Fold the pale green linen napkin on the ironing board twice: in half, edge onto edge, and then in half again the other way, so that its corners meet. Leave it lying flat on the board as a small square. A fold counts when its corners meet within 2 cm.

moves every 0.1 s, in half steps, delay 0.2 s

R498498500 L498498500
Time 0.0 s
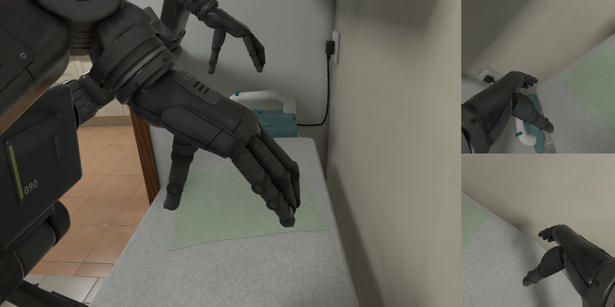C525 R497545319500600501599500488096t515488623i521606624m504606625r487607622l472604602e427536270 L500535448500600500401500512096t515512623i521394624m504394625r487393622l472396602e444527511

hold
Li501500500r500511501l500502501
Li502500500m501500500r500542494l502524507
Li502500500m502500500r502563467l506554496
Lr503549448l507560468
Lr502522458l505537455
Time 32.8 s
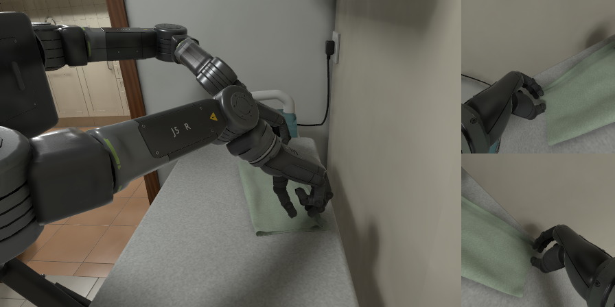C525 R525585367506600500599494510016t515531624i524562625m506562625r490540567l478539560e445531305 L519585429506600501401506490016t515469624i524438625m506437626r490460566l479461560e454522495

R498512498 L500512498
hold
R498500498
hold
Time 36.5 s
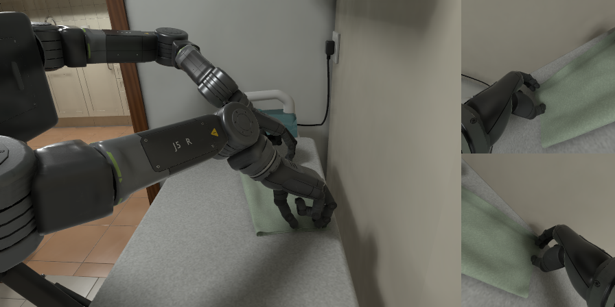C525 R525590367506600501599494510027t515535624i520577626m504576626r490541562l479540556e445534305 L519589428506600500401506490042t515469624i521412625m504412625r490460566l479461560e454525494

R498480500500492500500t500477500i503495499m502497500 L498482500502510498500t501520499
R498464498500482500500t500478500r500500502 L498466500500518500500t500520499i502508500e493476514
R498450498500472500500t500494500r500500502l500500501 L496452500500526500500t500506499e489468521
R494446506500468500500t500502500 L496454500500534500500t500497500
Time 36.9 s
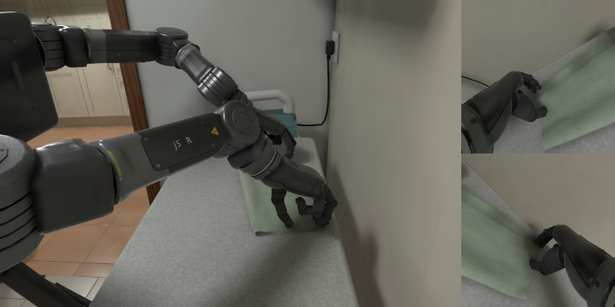C525 R525588367506600501599494512041t515521624i523577625m506576625r490541564l478540557e445533305 L519588429507600501400507493046t515482625i523421625m506420626r490460566l479461560e454524495

R489452523498464500500t500505500r500499501l501500501 L496468498500538500500
R482464541498462500500r500499501 L500484500500538500500t500496501
R477476553498462502500l501499501 L500494500500540502500
R475486558498462502500 L498498502502540502500
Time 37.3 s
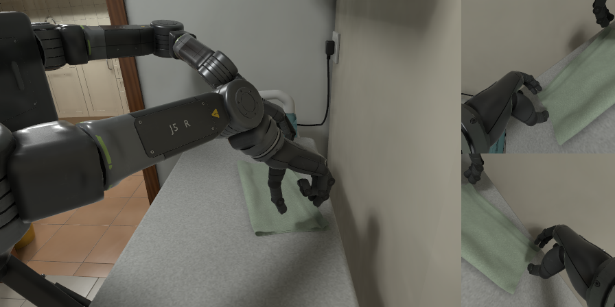C525 R525579369506600501594494533046t515516624i523576625m506576626r490541566l478540559e445528302 L519581428506600500401506514048t515486624i524423625m506423626r490460566l479461560e451519499

R475490558498462502500 L498496500502540500500
R475494558500462502500 L498498500500538500500
R475498558500464502500e512498529 L498498498500538502500
R473502558498462500500 L498496498500540502500
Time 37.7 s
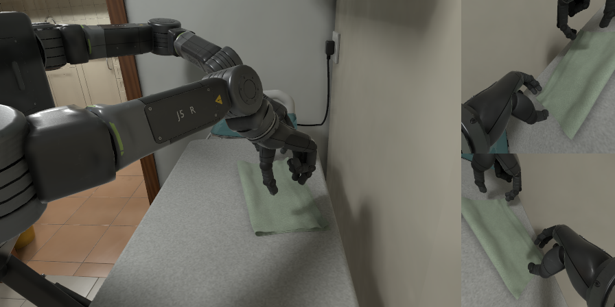C525 R520576380504600501582496557044t515517624i523576625m506576626r490540566l479539559e447527306 L519580429505600499409505541046t515484625i524423625m506423626r490460566l479461560e449518502

R473502556498462500500 L500488498500540500500e498488502
R473504558498462502500 L500482500500540500500
R475504558500464502500 L502478500502538500500
R475504558500464502500 L504484498502538500500
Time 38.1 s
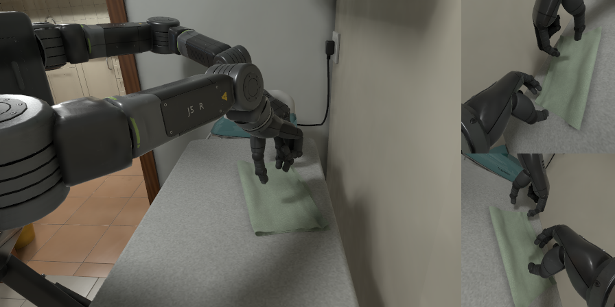C525 R516576392503600501565497576044t515517624i523576625m506576626r490540566l479539560e449527312 L519580429504600498423504564046t515484625i524423625m506423626r490460566l479461560e448517503

R475504556498464500500 L508488498502538500500
R473504556498462500500 L510494497500540500500
R473504558498462500500 L510500499500540502500
R475504558498462502500 L510508499500540502500
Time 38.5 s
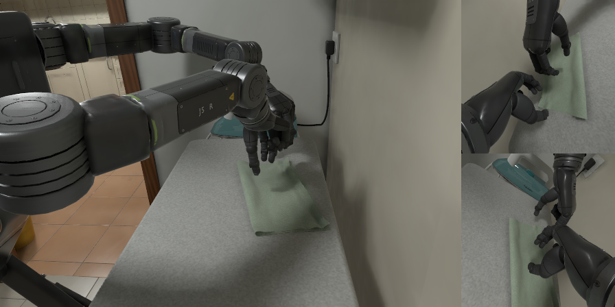C525 R511577404502600500543499590044t515517624i523576625m506576626r490540566l479539560e451529322 L521577429503600498442504582046t515484625i524423625m506423626r490460566l479461560e449517502

R475504558498464502500 L510510499502540500500
R473504556500464502500e508488566 L510510497502540500500
R475502552500466500500e506486564 L508508498500536500500
R481500543500470500500e502490562 L508506498500530500500
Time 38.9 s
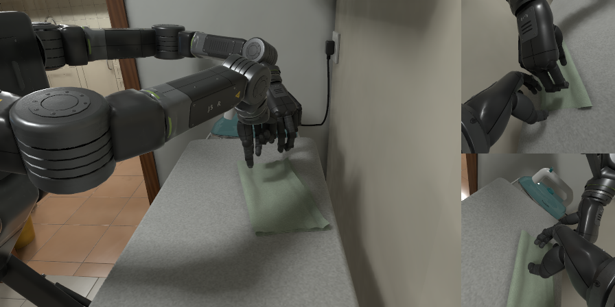C525 R506579416501600499518501598044t515517624i523576625m506576626r490540566l479539560e453531334 L523578429502600497467503594046t515484625i524423625m506423626r490460566l479461560e453522496

R484500533498478500500 L504504500500522500500
R489500519500486500500 L502502498502514500500
R492498506500494500500
hold
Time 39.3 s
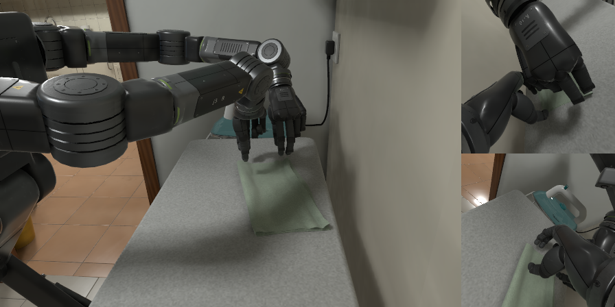C525 R502580425500600499497501600044t515517624i523576625m506576626r490540566l479539560e453529345 L525580429500600497488503599046t515484625i524423625m506423626r490460566l479461560e457525490

hold
hold
R498508500 L496506500500502500500
R496518502 L496516500e502504496
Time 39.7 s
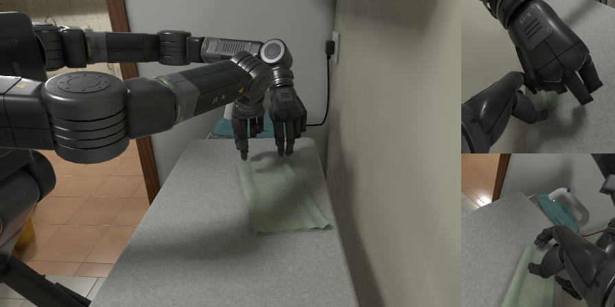C525 R502580426500600499495501600044t515517624i523576625m506576626r490540566l479539560e453529347 L525580429500600497491503600046t515484625i524423625m506423626r490460566l479461560e458525488

R494532504 L496530500500504500500e502510492
R494536504 L496536498500504500500
R494532502 L496532498500504500500
R496524498 L496522498500504500500
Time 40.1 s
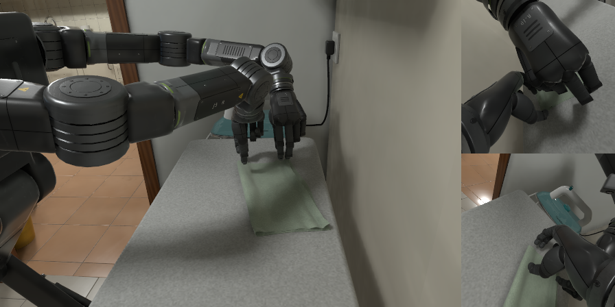C525 R502583427500600499495501600044t515517624i523576625m506576626r490540566l479539560e452531348 L525584429500600497492503600046t515484625i524423625m506423626r490460566l479461560e458526488

hold
L496502498
R498498498
hold
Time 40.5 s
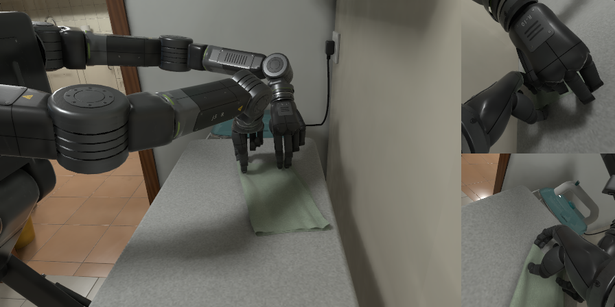C525 R501589427500600499495501600044t515517624i523576625m506576626r490540566l479539560e452533349 L525589429500600497495503600046t515484625i524423625m506423626r490460566l479461560e458529486

hold
R498498498 L498500500
R498502498 L498502498
R498506498 L498506498
R496508498 L498506498
R498508496m500501500 L498508498
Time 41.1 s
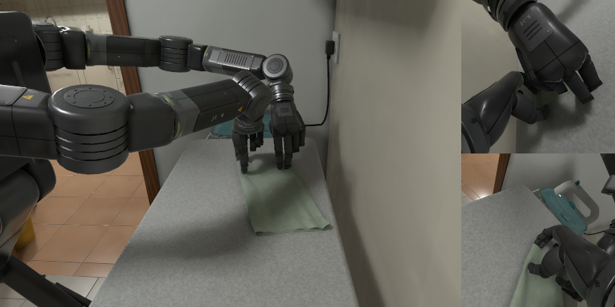C525 R501589427500600499495501600044t515517624i523576625m506576626r490540566l479539560e451534349 L525589429500600497495503600046t515484625i524423625m506423626r490460566l479461560e458529486

R498508496
hold
R498508498498500500500 Lt499499499
Ri501500501
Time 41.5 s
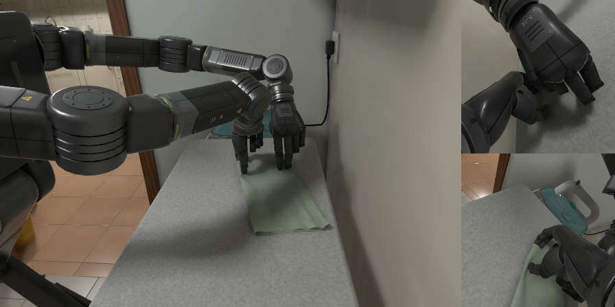C525 R501590427500600500495500600044t515517624i523576625m506576625r490540566l479539560e451534349 L525589429500600497494503600047t516484625i524423625m506423626r490460566l479461560e458529486

Rt500501501
Lt499498500
R498508496t500503500i500498500m500498500 Lt499497500i500502500m500503500
R498508494t500506500i500495500m500495500 L498506496t499495501i500505500m500505500
R498508492 L498506492m500505500
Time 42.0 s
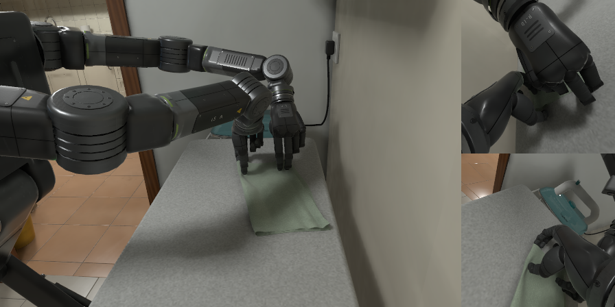C525 R501590428500600499495501600044t515517625i524576626m506576625r490540566l479539560e451534350 L525590429500600498494502600047t516485624i524423625m506423625r490460566l479461560e458529486

R497506490t500506500m500495500 L497508488i500505500m500505500
R497508488t500506500i500494500m500495500 L497508488t499494500i500504500m500505500
R499508488t500506500i500494500m500495500 L497508488i500504500m500505500
R499508488t500506500i500493500m500495500 L497506486i500504500m500505500
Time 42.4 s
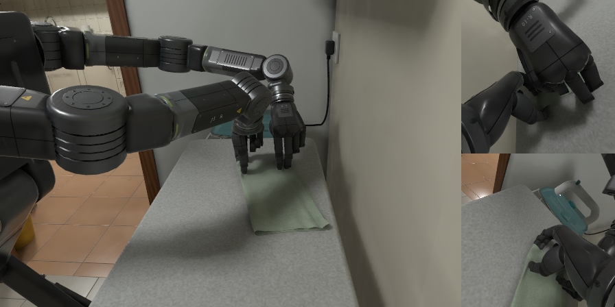C525 R501590427500600499495501600037t515521625i524574626m506571625r490540566l479539560e451534349 L525589429500600498494502600043t516486625i524428625m506429625r490460566l479461560e458529485

R499508488t500507499i500492499m500495500 L497506486i500504500m500505500
R499508486t500507499i500492499m500495500 L497506486i500505500m500505500
R499506488t500506499i499492499m500495500 L497506488t500492499i500505500m500505500
R497506490m500495500 L497506488t500491499i500505500m500505500
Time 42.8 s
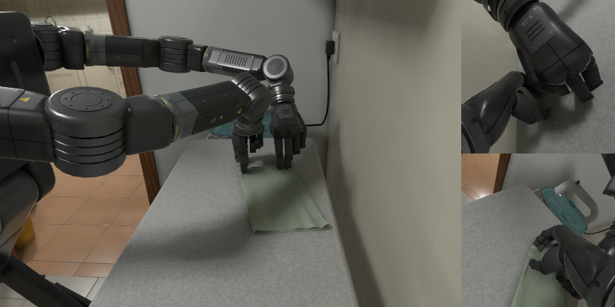C525 R501590426500600499495501600026t515526625i524569626m506565625r490540566l479539560e451534348 L525589427500600498494502600036t515485625i524433625m506435625r490460566l479461560e459529484

R497506490t500503500i500495500m500495500 L497506488i500505500m500505500
R499506490t500503500i500495500m500495500 L497506488t500492500i500505500m500505500
R499506490t500503500i500495500m500495500 L497506488i500505500m500505500
R499508488t500504500i500494500m500495500 L497508488t500492500i500505500m500505500
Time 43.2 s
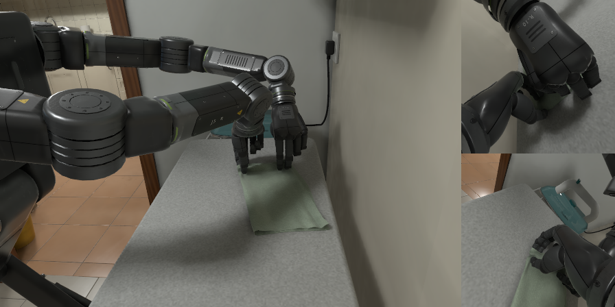C525 R501590424500600499495501600014t515531624i524562625m506559625r490540566l479539560e452534346 L525590425500600498494502600026t515482624i524440625m506442625r490460566l479461560e459529483

R499508486t500504500i500494500m500495500 L497508486t501490500i500505500m500505500
R499508486t500505500i500493499m500494499 L497508486t501489499i500505500m500505500
R499508486t500505500i499492499m500494499 L497506486498500500500t501488499i500505500m500506500
R499508488t500505500i499492499m500495499 L497508488t500488499i500506499
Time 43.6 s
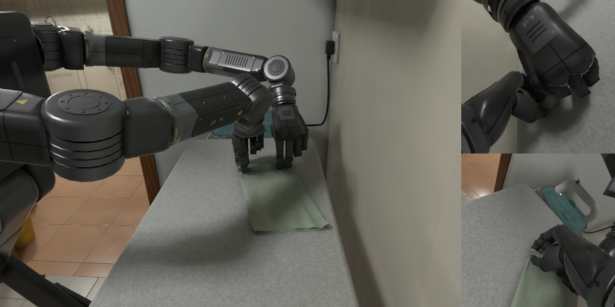C525 R501590424500600499495501600007t515534624i524559626m506553626r490540566l479539560e452535345 L525589424500600498494502600018t514480625i524446626m506448626r490460566l479461560e460529482

R499508490t500506500i499493499m500498499
Rt500504500 Lt500491499
Rt501511497i498493498m499493497r500500499l500500499 Lt500490499
R498508492t502518493i497490496m498488495r500500497l500500497 Lt500490499
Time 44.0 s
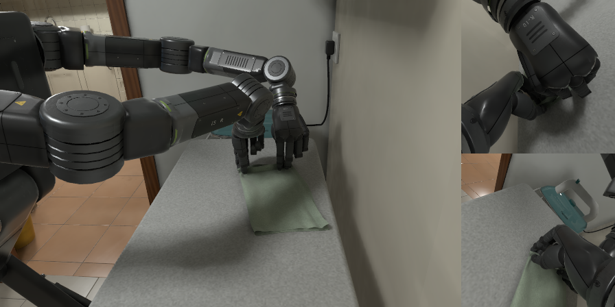C525 R501589423501600499495501600000t515537625i524553626m507551626r490540566l479539560e452535344 L525589422500600498494502600005t515472625i524452625m506453626r490460566l479461560e460529482

Rt503523490i496487495m498485493 L498506496t500490499
Rr500500497l501501497 Lt500489499
Rr500500497 Lt500488499
Rr500500497l501501498 Lt500488498
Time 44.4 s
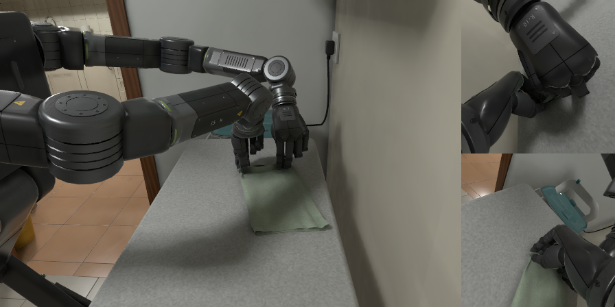C525 R501589423501600499495501600000t514538625i524551626m506551627r490540564l479539557e452535344 L525589422500600497494503600001t515469626i524453625m506453626r490460566l479461560e460529482

Rr500500497l500500498 Lt500488497i499503499m500503498
Rr500500497l500500498 Lt501481494i498506498m499507496r500499498l500499498
R498504492l500500498 L496504494t502473490i496510496m498510494r500500497l501500497
R495496488500500502500r500501498l500501498 L495496490504502500500t502471489i496510495m498511493l501500497
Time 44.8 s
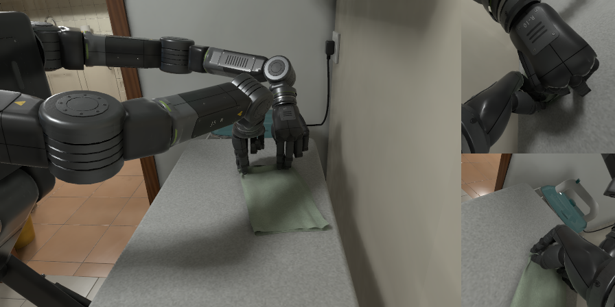C525 R502589422501600499495501600000t515537625i524550626m508550626r490540561l479540554e452535344 L525589422500600497494503600000t515466627i524452625m507452626r490460566l479461560e460529482

R495484486502500502500r500501498 L495482488r500500497l501499497
R497468486504500502500l500501499e505478480 L497468486504500500500m498511494r500500497l501500497
R497458486504500500500r500501499l500501499e507470478 L497458488504500498500r500500497l500500498
R497460484504500500500e505476476 L497456486504500498500r500500497l500500498
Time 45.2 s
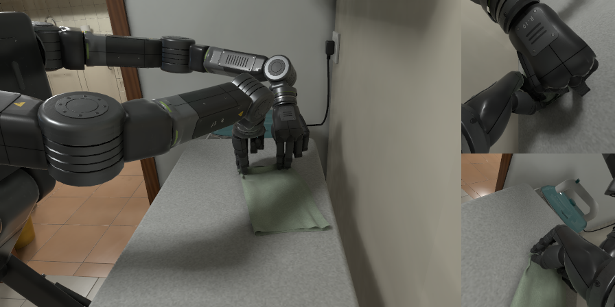C525 R502589421500600499495501600000t515537625i524549625m508550627r490541558l478541552e452535342 L525588421500600499495501600000t515465626i524452625m507452626r491460563l479461556e460528481

R497470486504500500500r500501499 L497466488l500500498
Rr499501499 Lr499499497l500499498
R498494498502500500500r499501499 L500494496l500499498
Rr500501499
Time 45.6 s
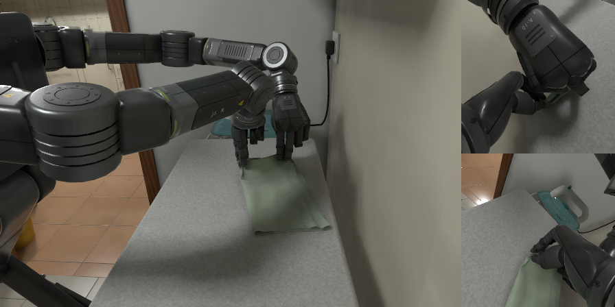C525 R502582418500600502495498600000t515537625i524549625m508550627r490541557l478542551e453530337 L525581419501600501495499600000t515464626i524452625m507452626r491460559l479461554e461525482

Lr500499499l500499499
hold
Lr500499499l500499499
R496498496 L496498496r500499499
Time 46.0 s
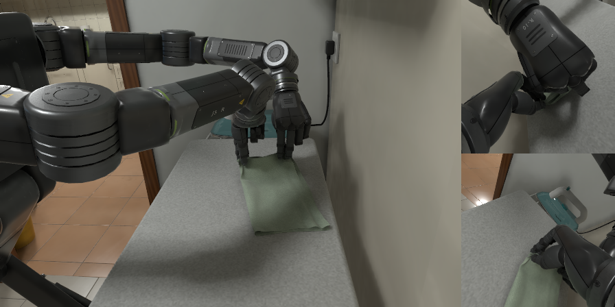C525 R502581419500600503495497600000t515537625i524549625m508550627r490543556l478542551e453530337 L525581419501600501495499600000t515464626i524452625m507452626r490459557l478459551e461524481

hold
Lr500499499
L498496498
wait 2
R497474486506500498500 L501474486504500498500
R500452474512500495500 L502452472508498496500
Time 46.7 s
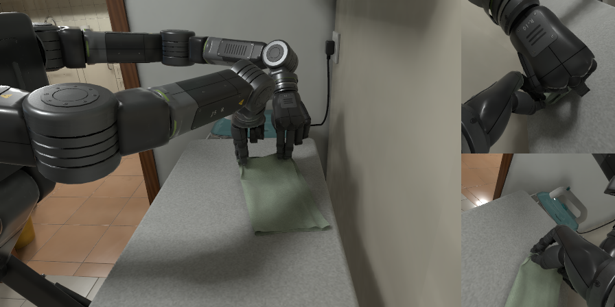C525 R502581418500600503495497600000t515537625i524549625m508550627r490543556l478542551e453530337 L525580418501600501495499600000t515464626i524452625m507452626r490457556l478458551e461524481

R503442452518500493500 L505438448514498493500
R502450436524498493500 L504444432516500493500e519454447
R505460418528498492500 L505454414517500491500
R506470407532498492500 L506466405519498491500
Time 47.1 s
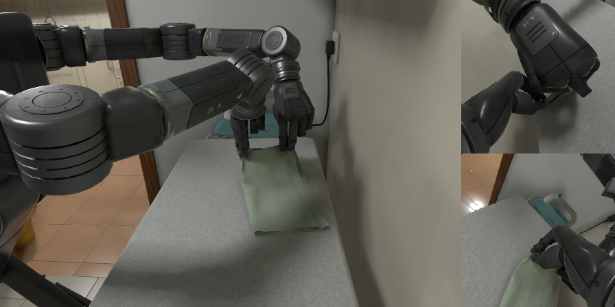C525 R502573413504599512494489599000t515537625i524549625m508550627r490543556l478542551e452529329 L526572412504600507494493600000t515464626i524452625m507452626r490457556l478458551e463520478

R506488403533496490500e461544414 L506486399521498489500
R506500403533496490500e457550424 L508498399521498489500
R506518409531496490500e459554444 L506518405521498489500
R507532417530496492500e462554462 L507532415517498489500
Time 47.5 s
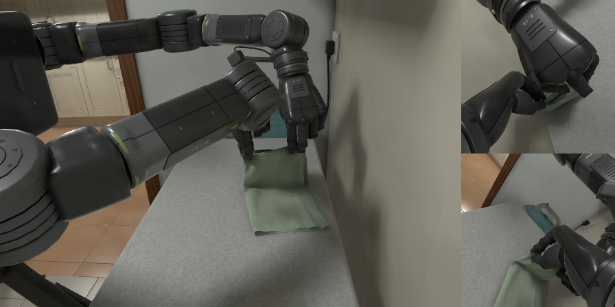C525 R504568395510594533491468594000t515537625i524549625m508550627r490543556l478542551e446535311 L528567394510597521492480598000t515464626i524452625m507452626r490457556l478458551e467512462

R506544430524496495500 L506544428515498489500
R505548446520496495500 L503552444511498491500
R502550464514496495500 L502552460508500494500
R500550474510498497500 L500552472506500496500
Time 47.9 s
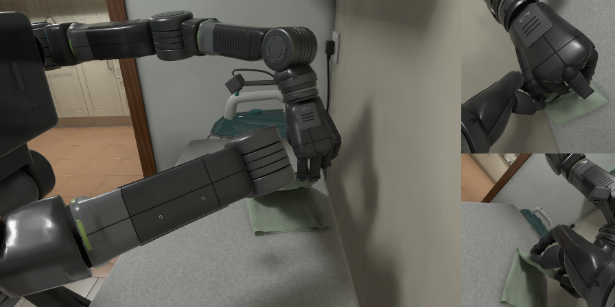C525 R506575380514585550487451586000t515537625i524548625m508550627r490543556l478542551e438545301 L530574377516593533489469594000t515464626i524452625m507452626r490457556l478458551e467513440

R499544486506498500500 L499544484
R499536490 L500538492502500498500
R500526498 L500530498
R498520500 L498522498
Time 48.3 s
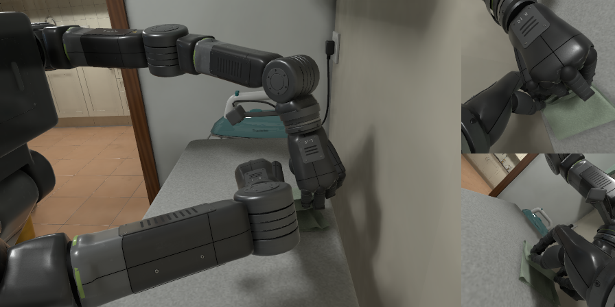C525 R507584375514581557484445582000t515537625i524548625m508550627r490543556l478542551e435552302 L531584372518591536488465593000t515464626i524452625m507452626r490457556l478458551e465519428

R498510502500500498500 L496510502
hold
hold
hold
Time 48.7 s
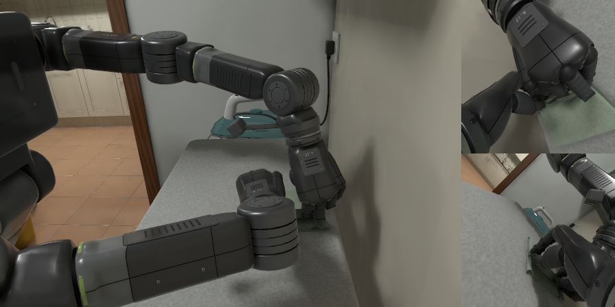C525 R507588374515581557484445582000t515537625i524548625m508550627r490543556l478542551e435554304 L531588371518591537488465593000t515464626i524452625m507452626r490457556l478458551e464523426

hold
R498498502
R498498504 L498498506
R498498506 L498498508
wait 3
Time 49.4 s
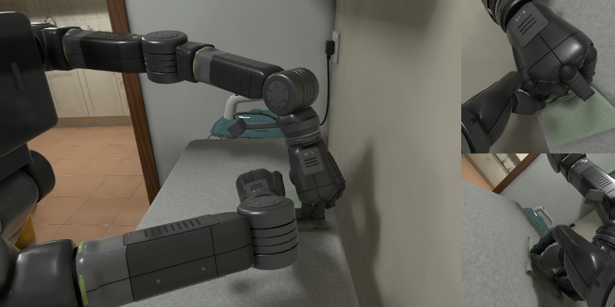C525 R507588375515581557484445582000t515537625i524548625m508550627r490543556l478542551e435554304 L531588372518591537488465593000t515464626i524452625m507452626r490457556l478458551e464523427

R498494508 L496494498
R499492514500500502500 L496490494500498502500
R497496518 L498494492
R497502516 L498502494
L496504496
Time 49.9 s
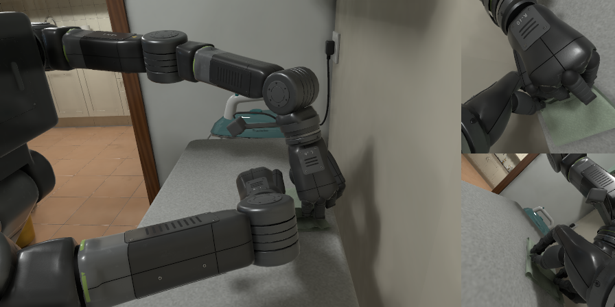C525 R507587376515581557484445582000t515537625i524548625m508550627r490543556l478542551e435554305 L531587371517591537488465593000t515464626i524452625m507452626r490457556l478458551e464522426

R496500506
hold
hold
hold
